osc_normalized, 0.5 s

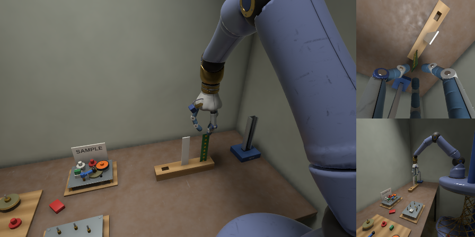R 553 98 193, 0 0 -100, 97 23 0, 29, tips 0 -23 147, 19 11 147, -20 11 147. Base. Camera -51 249 586, 87 -7 -50, -7 -100 2

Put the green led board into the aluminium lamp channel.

[0.012, -0.004, -0.088, 0.000, 0.000, 0.000, 0.96, 0.000, 0.097, -0.032, -0.109, -0.063, -0.047, 0.108, -0.061, -0.047, 0.000, 0.000, 0.000]
